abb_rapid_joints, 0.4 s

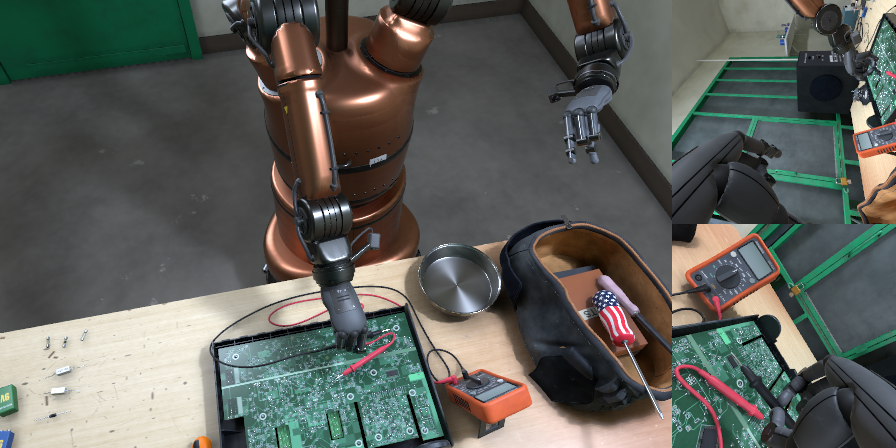R joints -18 59 -26 80 -15 -2 11, 689 -129 82, 19 -6 -98, 97 13 18, 0, tips 15 29 90, 16 46 92, 5 37 55, -8 35 49. L joints -12 21 -44 113 -75 -61 3, 553 266 286, 79 -7 -61, -35 77 -54, 61, tips 12 10 103, 13 -89 104, 6 -37 62, -8 -34 55. Torso joints 45. Camera 1043 -228 895, -59 12 -80, 21 98 0
T_ROB_R: MoveAbsJ [-18.0,58.8,-26.2,79.7,-15.0,-2.3,10.7], vmax, fine, tool0;
T_ROB_R: g_MoveTo 0.0;
T_ROB_R: Set_thumb [14.8,28.9,89.9];
T_ROB_R: Set_index [15.6,45.6,92.0];
T_ROB_R: Set_middle [5.2,37.1,54.7];
T_ROB_R: Set_ring [-8.3,34.9,49.1];
T_ROB_L: MoveAbsJ [-12.1,21.1,-43.9,112.9,-75.0,-61.3,3.4], vmax, fine, tool0;
T_ROB_L: g_MoveTo 61.0;
T_ROB_L: Set_thumb [12.2,10.5,103.0];
T_ROB_L: Set_index [12.5,-89.2,103.7];
T_ROB_L: Set_middle [5.5,-37.1,62.3];
T_ROB_L: Set_ring [-8.4,-33.5,55.3];
Set_torso [44.9];

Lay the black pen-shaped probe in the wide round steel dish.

T_ROB_R: MoveAbsJ [-16.8,56.3,-14.4,85.5,-23.9,-6.0,3.2], vmax, fine, tool0;
T_ROB_R: Set_thumb [15.1,32.8,88.4];
T_ROB_R: Set_index [16.1,42.0,90.0];
T_ROB_R: Set_middle [5.2,37.1,55.1];
T_ROB_R: Set_ring [-8.3,35.0,49.0];
T_ROB_L: Set_thumb [12.2,10.6,103.0];
T_ROB_L: Set_index [12.6,-89.4,103.9];
T_ROB_L: Set_ring [-8.4,-33.6,54.8];
